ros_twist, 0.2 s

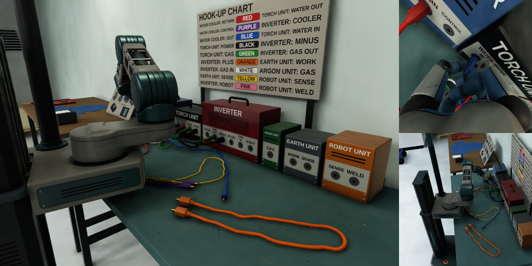R 455 466 60, 65 13 -75, 19 -98 0, 7, tips 0 -10 159, -13 0 128, 0 16 157, 23 0 97. Base. Camera -10 -726 391, 45 85 -28, 88 -47 -2

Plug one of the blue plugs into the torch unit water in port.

twist: {linear: {x: 0.019, y: -0.003, z: 0.000}, angular: {x: 0.00, y: 0.00, z: 0.00}}
gripper: {position: 0.000}
thumb: {thumb_x: 0.000, thumb_y: -0.011, thumb_z: 0.001}
index: {index_x: 0.000, index_y: 0.000, index_z: 0.000}
middle: {middle_x: 0.000, middle_y: 0.000, middle_z: 0.000}
ring: {ring_x: 0.000, ring_y: 0.000, ring_z: 0.000}
cmd_vel: {linear: {x: 0.000, y: 0.000}, angular: {z: 0.00}}
